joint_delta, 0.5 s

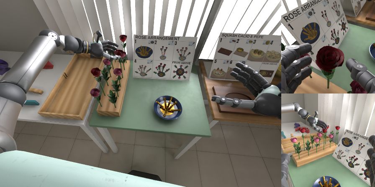R joints -9 38 34 132 -64 20 141, 462 -217 407, 54 84 -7, 84 -52 14, 126, tips 0 -75 145, 23 74 147, 0 74 147, -23 74 147. L joints 50 47 -33 68 -61 15 124, 725 267 276, 51 -73 -46, -84 -53 -8, 57, tips 0 39 145, 23 -35 147, 0 -35 147, -23 -35 147. Torso joints 780. Base. Camera 127 13 739, 59 11 -80, 18 -98 0

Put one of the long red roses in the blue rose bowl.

L500495498497503497499481t500490500i500510500m500510500r500510500
